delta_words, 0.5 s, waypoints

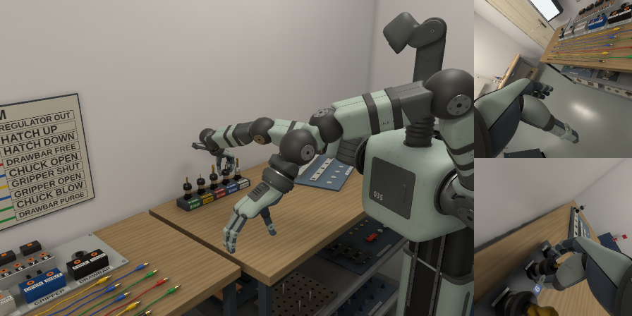R -66 632 1549, 1 100 0, 67 0 74, 41, tips 12 12 104, 20 66 105, 5 66 105, -9 34 53. L 17 424 688, 0 100 0, 91 0 42, 81, tips 13 10 103, 18 -89 104, 3 -89 105, -11 -90 102. Base. Camera 1579, -1 35 94, 100 3 0

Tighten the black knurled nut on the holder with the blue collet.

R right 2 near 2 tipnear 1 ccw 46 open 1t500499500i500500500m500500500r500500502 L right 0 B500500500
